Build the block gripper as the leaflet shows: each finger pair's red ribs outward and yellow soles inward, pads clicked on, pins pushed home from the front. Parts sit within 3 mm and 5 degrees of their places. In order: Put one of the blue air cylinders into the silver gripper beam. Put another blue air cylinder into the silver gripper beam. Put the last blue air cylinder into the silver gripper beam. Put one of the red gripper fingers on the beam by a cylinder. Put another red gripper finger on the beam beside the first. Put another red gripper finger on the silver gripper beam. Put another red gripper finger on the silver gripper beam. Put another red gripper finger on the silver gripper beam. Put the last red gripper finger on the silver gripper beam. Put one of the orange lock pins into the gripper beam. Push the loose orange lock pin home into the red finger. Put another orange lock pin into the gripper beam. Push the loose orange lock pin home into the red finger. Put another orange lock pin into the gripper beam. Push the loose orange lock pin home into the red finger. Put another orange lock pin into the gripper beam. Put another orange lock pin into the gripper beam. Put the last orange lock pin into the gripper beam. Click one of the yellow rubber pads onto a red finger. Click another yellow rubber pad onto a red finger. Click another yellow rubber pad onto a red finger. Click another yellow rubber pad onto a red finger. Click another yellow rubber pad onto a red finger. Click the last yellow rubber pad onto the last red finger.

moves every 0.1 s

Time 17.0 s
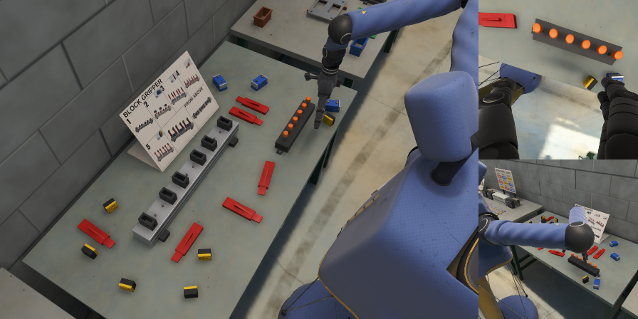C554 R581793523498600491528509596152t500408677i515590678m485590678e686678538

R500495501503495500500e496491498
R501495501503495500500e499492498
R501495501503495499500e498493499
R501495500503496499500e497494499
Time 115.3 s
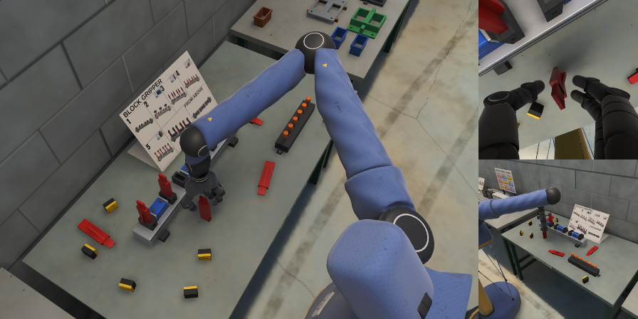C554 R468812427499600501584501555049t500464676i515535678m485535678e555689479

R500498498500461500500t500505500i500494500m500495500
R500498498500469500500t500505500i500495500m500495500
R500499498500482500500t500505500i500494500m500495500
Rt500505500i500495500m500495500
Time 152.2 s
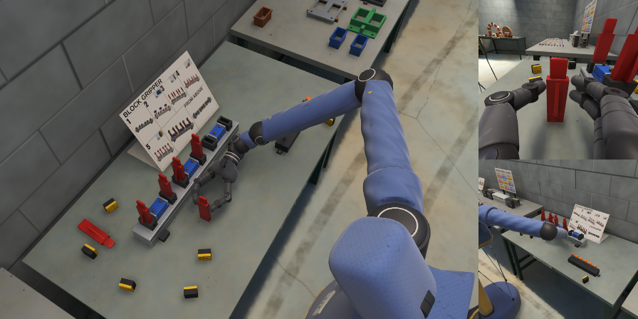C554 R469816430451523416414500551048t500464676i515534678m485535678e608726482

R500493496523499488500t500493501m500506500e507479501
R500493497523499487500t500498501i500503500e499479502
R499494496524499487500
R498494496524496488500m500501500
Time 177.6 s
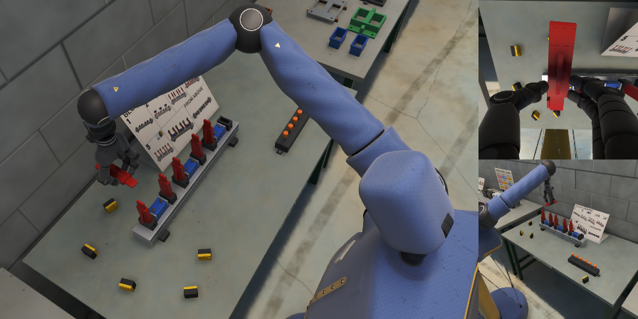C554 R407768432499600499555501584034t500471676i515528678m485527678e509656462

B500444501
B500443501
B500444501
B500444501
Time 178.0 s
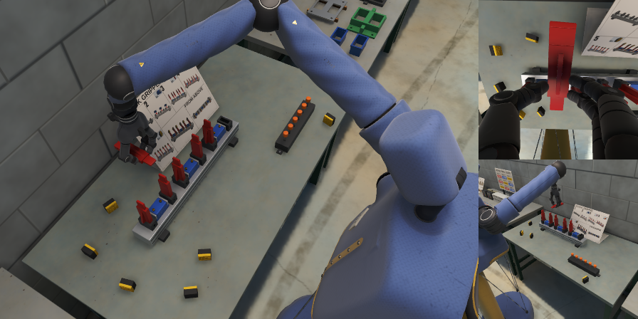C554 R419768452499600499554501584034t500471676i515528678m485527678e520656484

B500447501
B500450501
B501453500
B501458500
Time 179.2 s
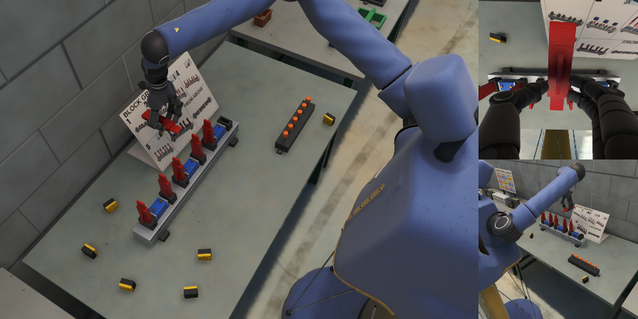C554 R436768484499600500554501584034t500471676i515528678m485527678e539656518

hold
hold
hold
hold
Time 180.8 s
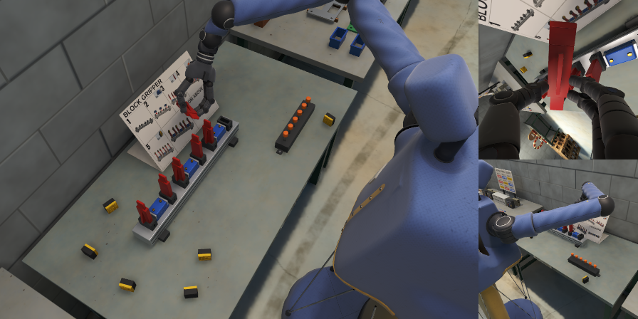C554 R458770502468579448585548520034t500471676i515528678m485527678e592688563

R525503521474515499500
R525503521473515498500e557544517
R524503521473513497500
R524504520472512497500
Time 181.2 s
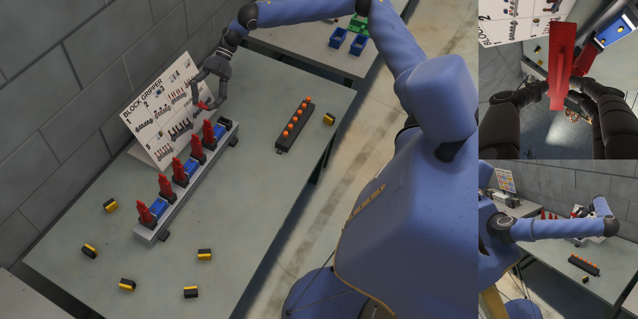C554 R468772511457556429588545483034t500471676i515528678m485527678e616706570

R524505520472510496500
R524504520473508495500
R522504519474507495500
R522505517474506495500e529533498
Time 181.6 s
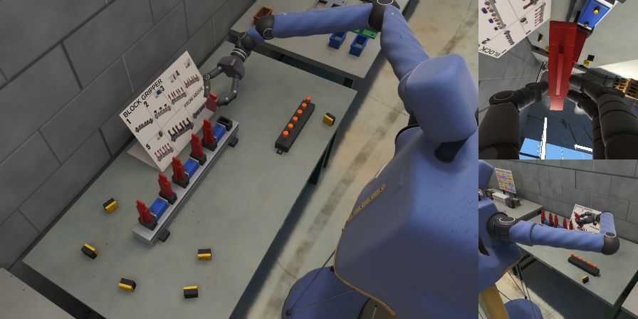C554 R478773520451528418586526457034t500472676i515528678m485527678e634722571

R522511517473504494500e522528497
R521519517473503494500e516528496
R517525513479502496500
R512524507487501498500
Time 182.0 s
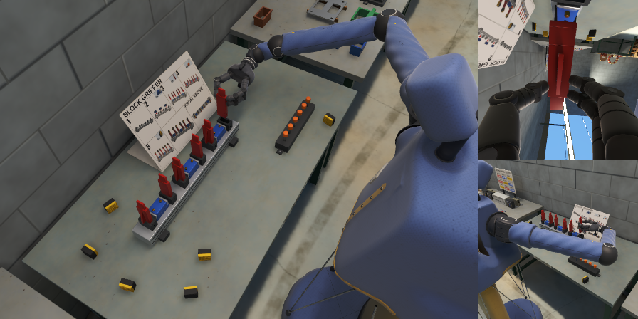C554 R486782527449504414586503449034t500471676i515528678m485527678e642733570

R506515502493500499500
R501504499
hold
hold
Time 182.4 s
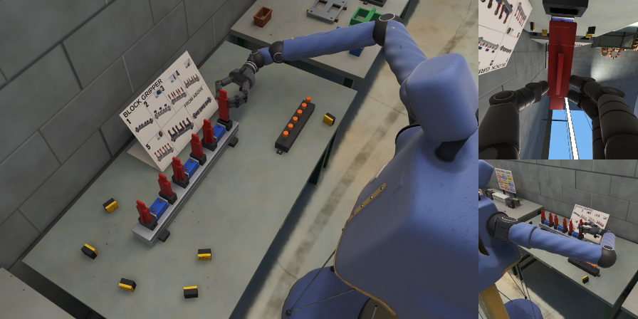C554 R487784527449501414586501449034t500471676i515528678m485527678e642738569

hold
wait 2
R501499498
R501501499
R501502499
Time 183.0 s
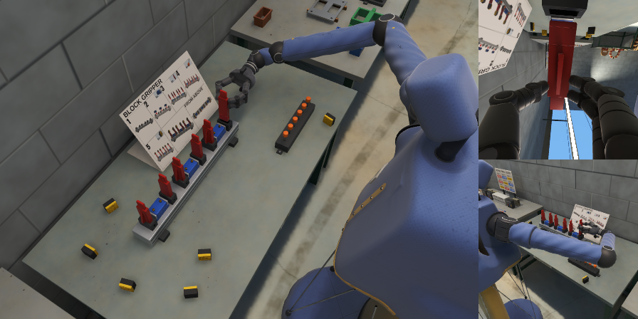C554 R487785528449501414586501449034t500471676i515528678m485527678e642738569

R501503499
R501504499
R501504499
R501503499
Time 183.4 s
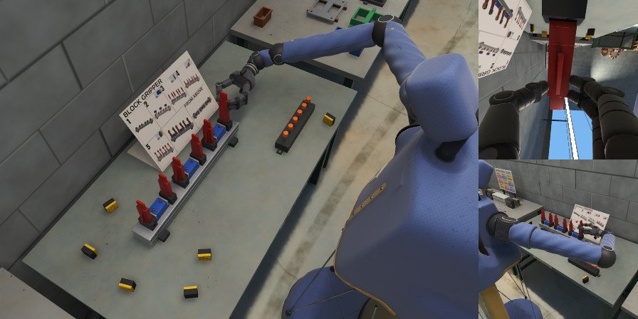C554 R488788528449500414586501449034t500471676i515528678m485527678e642739569

R500503499
hold
hold
R501498499
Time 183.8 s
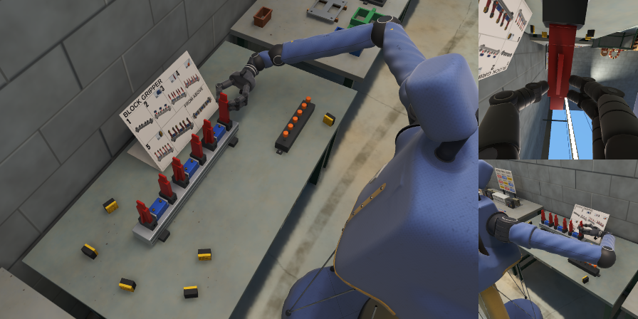C554 R487789528449501414586501449034t500471676i515528678m485527678e641740569

hold
hold
hold
R500502498
R500507498
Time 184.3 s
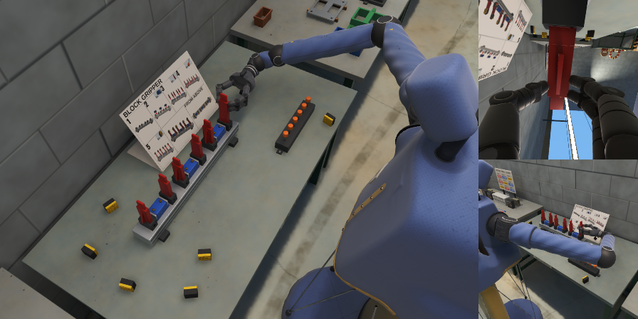C554 R487790528449501414586501449034t500471676i515528678m485527678e641740568

R501513499
R501517499
R500515498
R500509498
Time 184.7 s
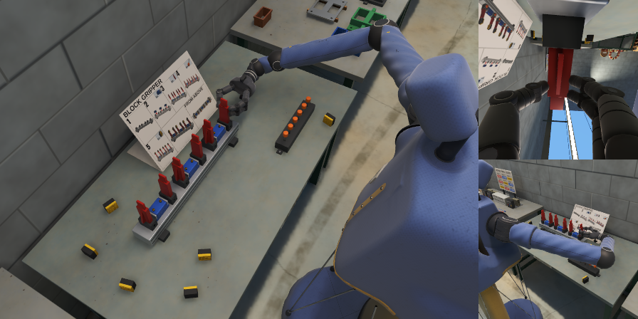C554 R487797528449500414586501449034t500471676i515528678m485527678e640743568

R501504498
R501500498
hold
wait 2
R501499498t500514496i500488497m500488497
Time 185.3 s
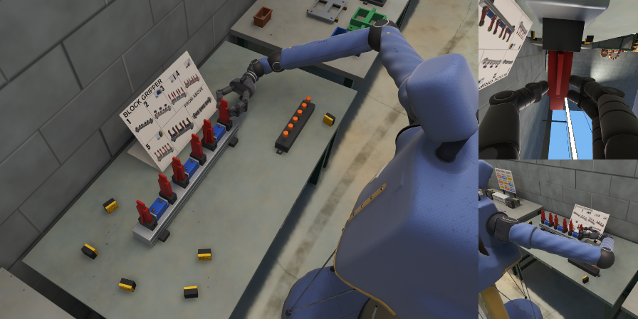C554 R487798528449500414586501449034t500471676i515528678m485527678e639743568

R500498498t500499500i500499500m500499500
Rt500499500i500501500m500501500
Rt500498500i500503500m500503500
Rt500497500i500504500m500504500
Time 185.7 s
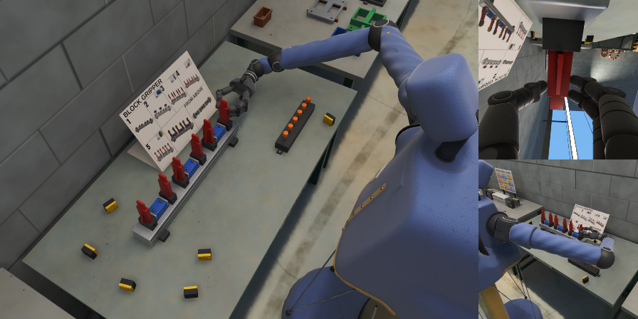C554 R487798528449501414586501449039t500469676i515530679m485530678e639743568

Rt500493500i500508500m500507500
Rt500493500
Rt500496500i500504500
hold
hold
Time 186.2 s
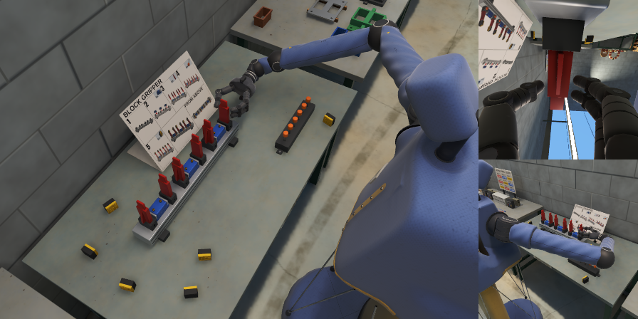C554 R487798528449500414586501449052t500462676i515537679m485536678e639743568

R502486500
R502471501
R503451503
R504438505
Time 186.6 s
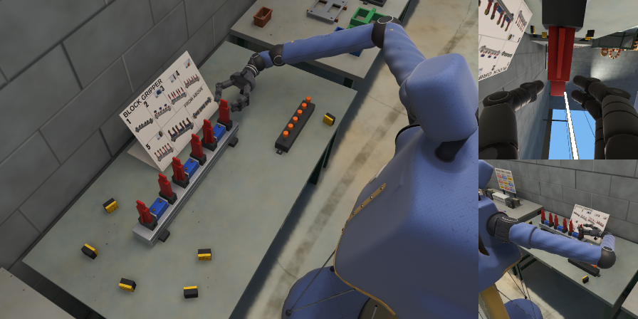C554 R488786529449500414586501449052t500462676i515537679m485536678e643739569

R505450504
R503470502
R501488500
R500496500
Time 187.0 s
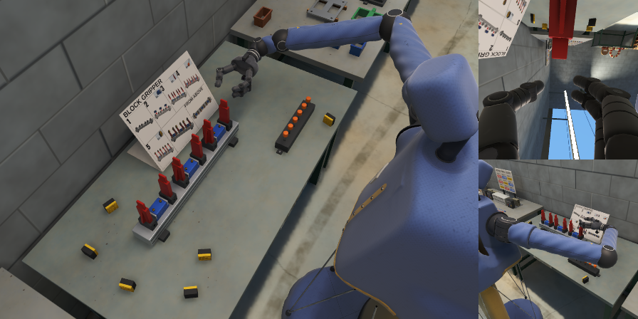C554 R489771530449501414586501449052t500462676i515537679m485536678e647734569

hold
hold
hold
B497504498
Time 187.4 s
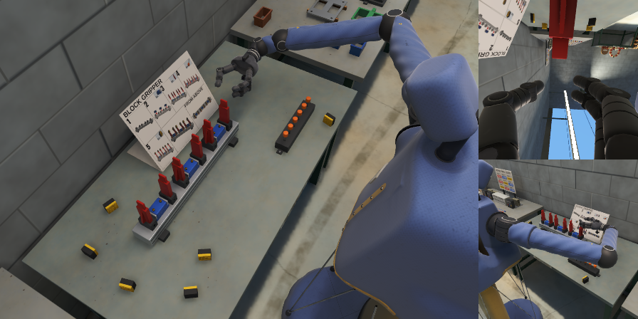C554 R490771531449500414586501449052t500462676i515537679m485536678e647734569

B491511494
B485518490
B479525486
R501497497 B473532483
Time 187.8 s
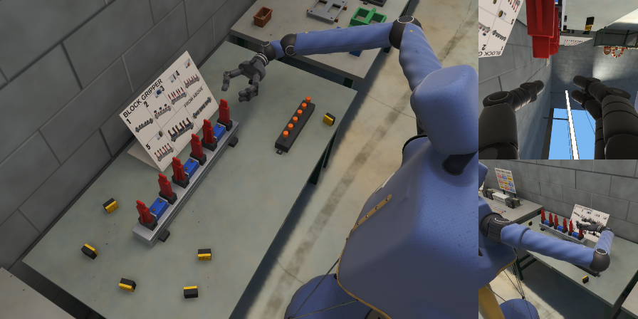C554 R498771523446500416584501446052t500462676i515537679m485536678e655734559

B469538480
B465543477
B462547474
B459550473
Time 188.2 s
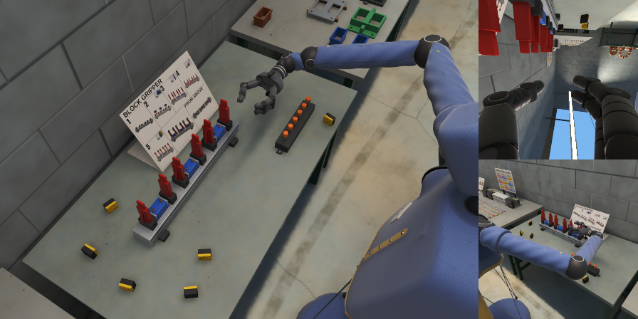C554 R513771507440500420580501440052t500462676i515537679m485536678e671734532

B458551472
B458552472
B458552472
B459550473
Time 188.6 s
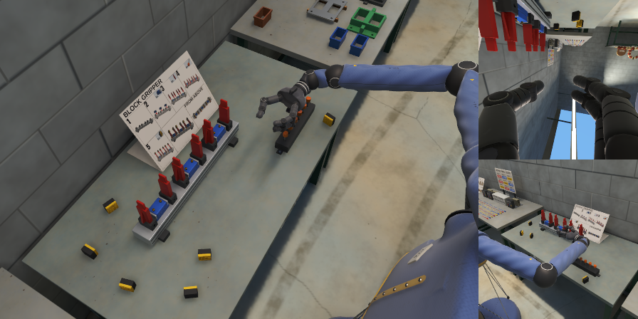C554 R529771487433501426574501433052t500462676i515537679m485536678e689734499

B463546475
B466542477
B470537480
B475531483
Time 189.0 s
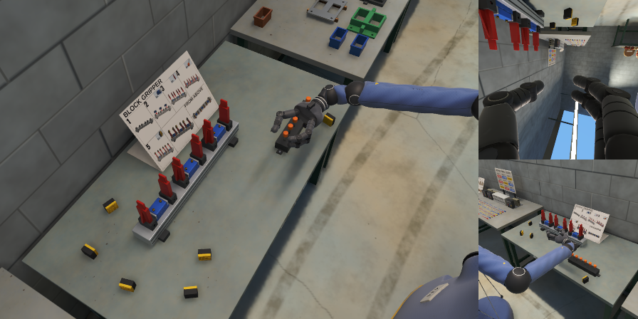C554 R541771471428500430570501428052t500462676i515537679m485536678e702734470

B480524487
B486516491
B493508495
hold
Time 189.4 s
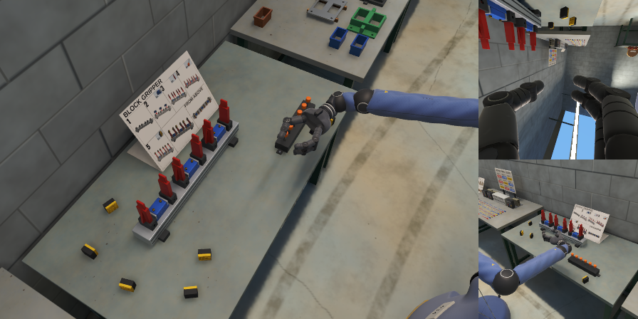C554 R545771465426500432568501427052t500462676i515537679m485536678e706734458

hold
hold
hold
hold
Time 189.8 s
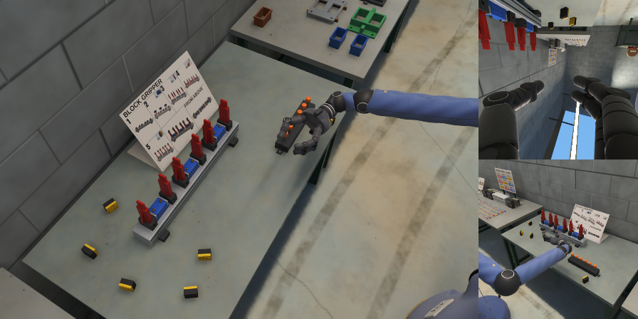C554 R544771465427500432568501427052t500462676i515537679m485536678e707734458

hold
hold
hold
R502501506504500497500t500502500i500497499m500498499
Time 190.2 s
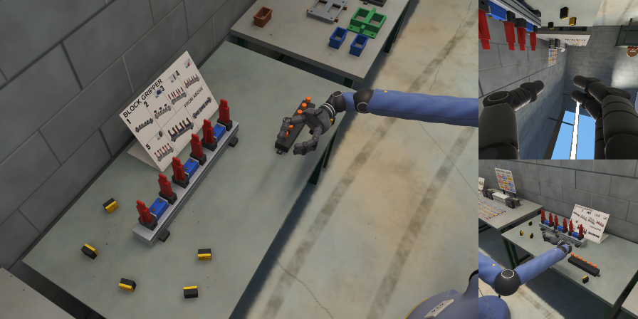C554 R545772465427501432568501427052t500462676i515537679m485536678e707734458

R505503515508501494500t500509498i500492498m500492498
R509507525512501491500t500502499i500497499m500498499e494479505
R512510534516501489500t500510498i500492499m500492499e489476507
R513512540519500487500t500498501i500501501m500501501e480474509
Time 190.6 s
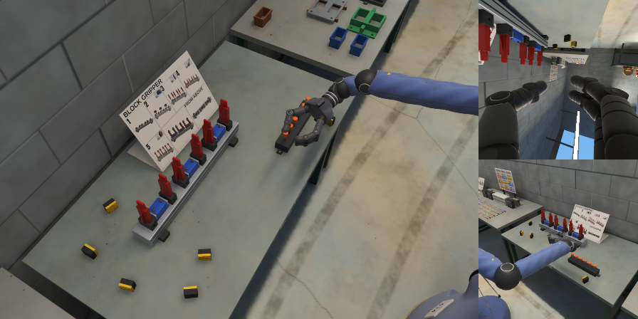C554 R549777479427524436567506426038t500470675i515530677m485530677e705725460

R513513542520500485500e473475512
R512514542521499484500e466477513
R513514542521499484500e465474511
R512513541521498483500e462469511
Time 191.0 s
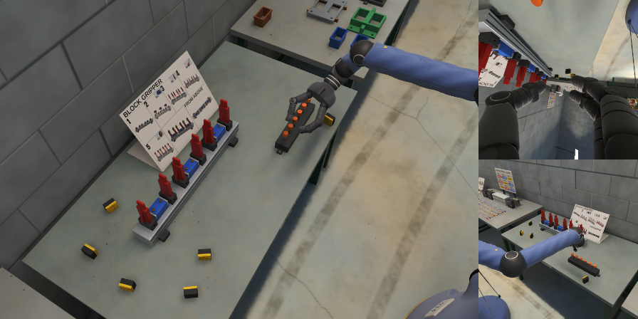C554 R556784499436556447569512429044t500466676i515532678m485532678e694716464

R513513542521498483500e462466509
R512514542521498483500e461470507
R512513542521498483500
R512515541521497482500e458474505
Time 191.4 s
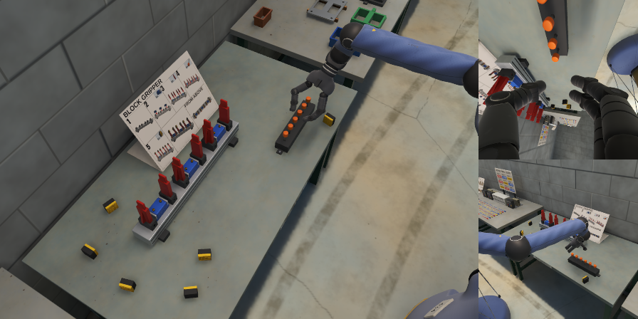C554 R562792518454582466575515435044t500466676i515532678m485532678e681703467

R512515542520497482500e457475504
R511515542520498482500e455479502
R511515542520498482500e455486501
R512515542520497482500
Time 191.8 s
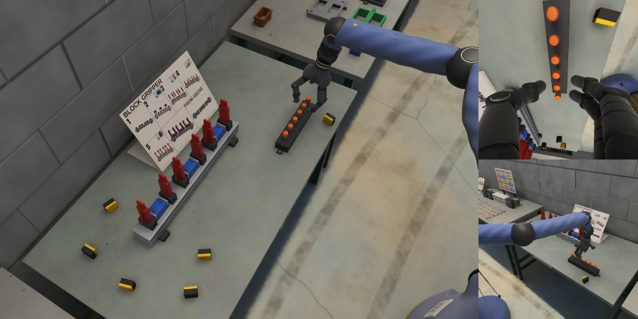C554 R568800538478597489581512442044t500466676i515532678m485532678e664694468

R512516542519497482500
R511517542519497481500
R510516541519497482500
R508512532516498485500
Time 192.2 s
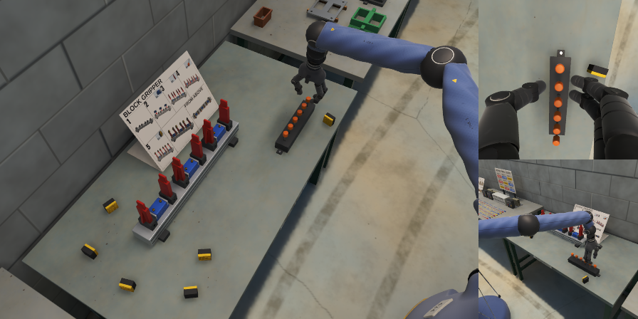C554 R574808557503599513585504448044t500466676i515532678m485532678e645693468

R506508521511499489500
R503504510507499494500
hold
hold
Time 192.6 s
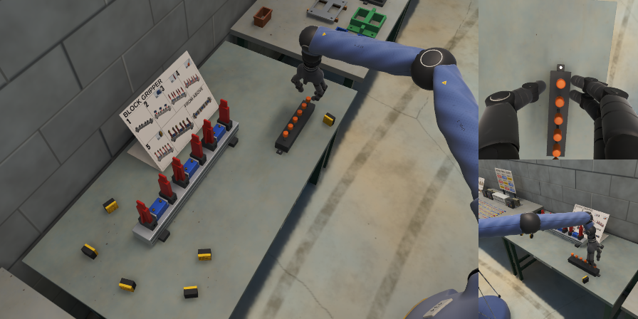C554 R576809562510597521586502449044t500466676i515532678m485532678e639694467

hold
hold
hold
hold
hold
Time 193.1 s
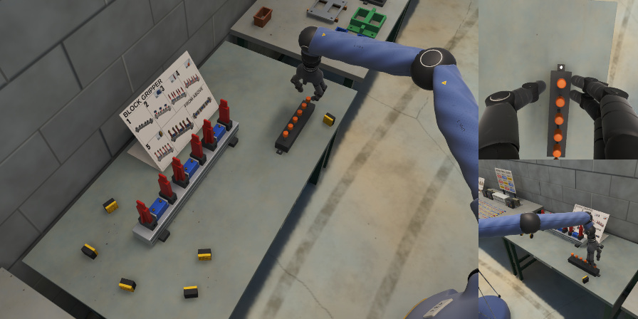C554 R575810562511597521586502449044t500466676i515532678m485532678e639694467

hold
hold
R501498498
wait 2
R501505498t500502500i500497500m500498500
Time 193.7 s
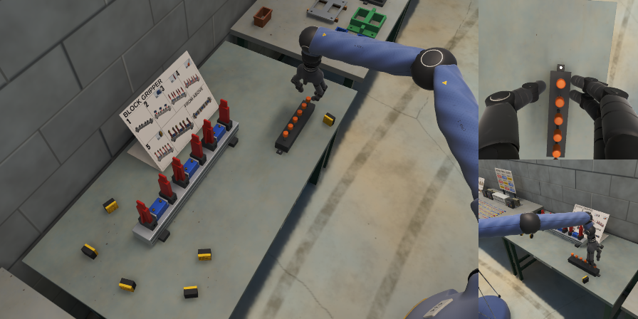C554 R576810562511597521586502449044t500466676i515532678m485532678e639694467

R502512498t500504500i500495500m500495500
R502517499i500495500
R500517499t500504500i500495500m500495500
R500514498t500504500i500495500m500495500
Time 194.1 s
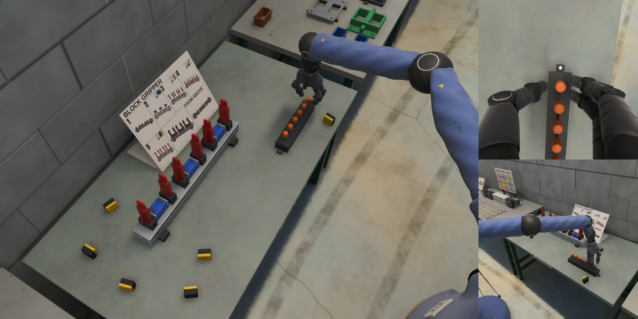C554 R576817562511597521586501449035t500470676i515527678m485528678e638698467

R500507498t500504500i500495500m500495500
R501502498t500504500i500495500m500495500
Rt500504500i500495500m500495500
Rt500504500i500495500m500495500
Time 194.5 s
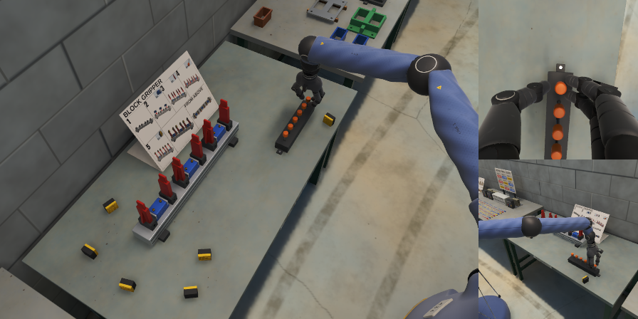C554 R576820562511597521586502449025t500475676i515522678m485522678e638700467

Rt500504500i500495500m500495500
R500498498t500504500i500495500m500495500
Rt500504500i500495500m500495500
Rt500504500i500495500m500495500
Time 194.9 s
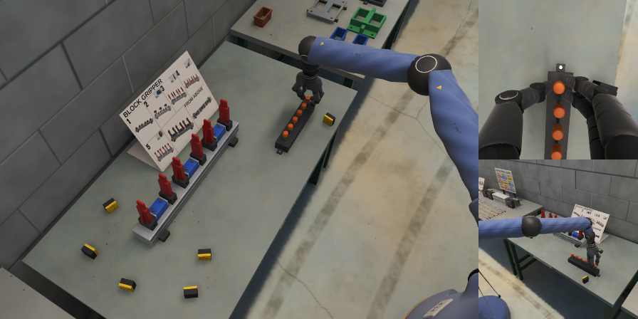C554 R576820562511597521586502449014t500479676i515516678m485516678e638700467

Rt500499500i500495500m500495500
R500497498t500502499i500498499m500498499
R500493498t500508497i500495497m500495497
R501488499t500513495i500493496m500493496
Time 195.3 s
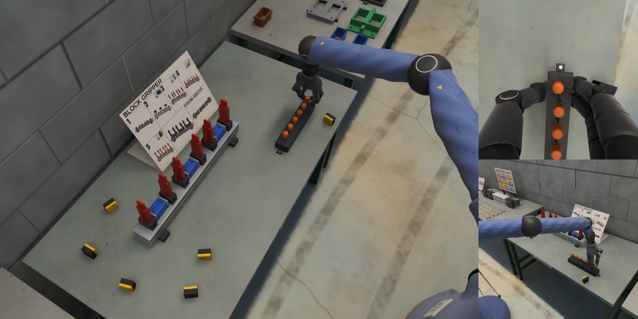C554 R576819562511597521586502449012t500480676i515514678m485514678e638699467

R501483499i500492496
R500477498t500511496i500491497m500492497
R500465498
R500456498
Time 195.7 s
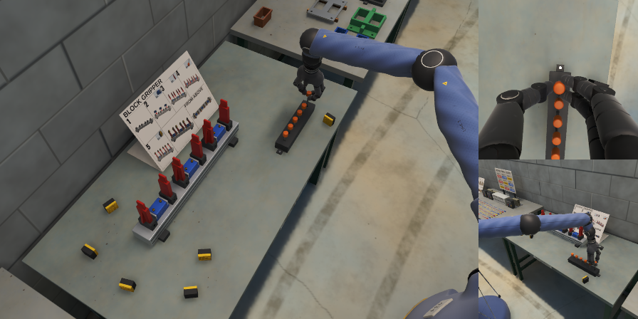C554 R576809562510597521586502449010t500482676i515514678m485514677e640694467

R499450496500501501500
R496452494501504503500
R488465487504509510500
R480481477507515516500
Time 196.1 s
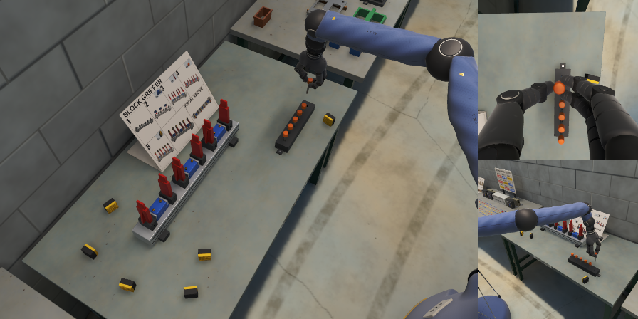C554 R573791559505597524582510444009t500482676i515514678m485514677e649684467

R476492473507519521500
R471498470506520525500
R470500469504520527500
R469500469503519528500
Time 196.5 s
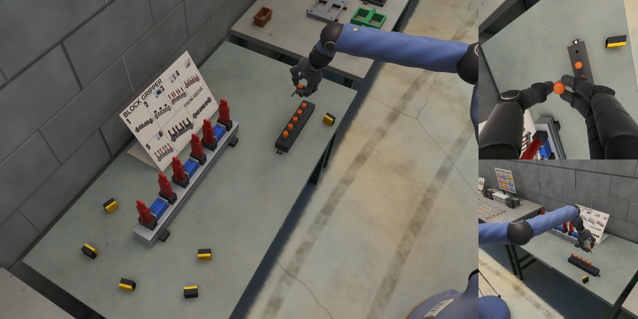C554 R561789548481591536553541425009t500482676i515514678m485514677e672690467

R469500469501518529500e543526497
R470500469499518530500e538525496
R470501468498517531500
R470501469496515531500
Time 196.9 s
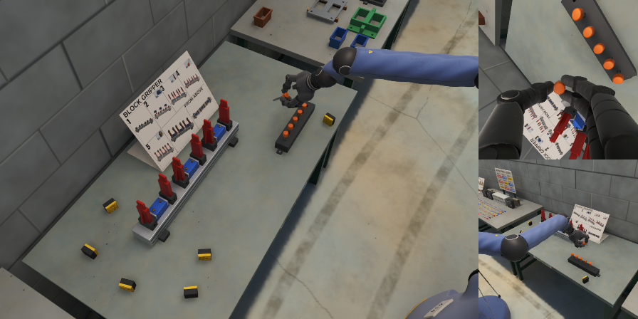C554 R546789535455577546509555417009t500482676i515514678m485514677e688700465

R470501469494513532500
R469503469494512532500
R469510470492510532500e514533497
R469519470491509532500e506538497
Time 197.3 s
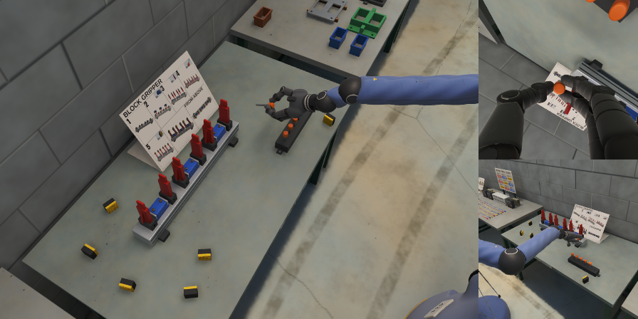C554 R532790523434556550469541414009t500482676i515514678m485514677e695713464

R472529471491507531500e497543498
R473538472490506531500
R476544476491504527500
R480543481493502523500
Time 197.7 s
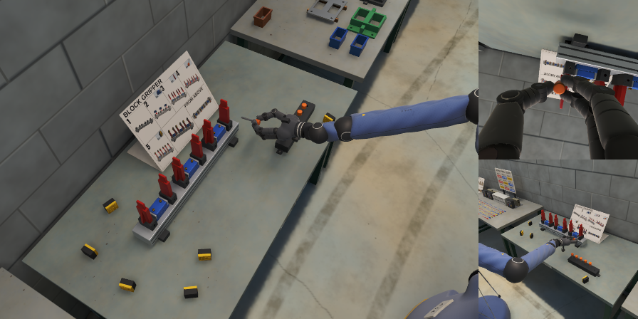C554 R519804513420533551450511414009t500482676i515514678m485514677e690731463

R484540487496501516500e475540497
R489529496e479525498
R493515500500500503500
R498505499
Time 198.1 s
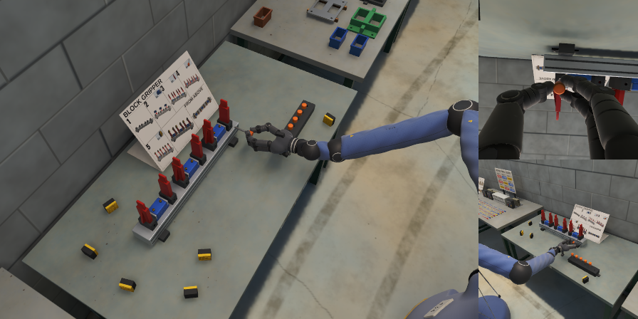C554 R514817510417523551448500415009t500482676i515514678m485514677e682743463

hold
hold
hold
hold
hold
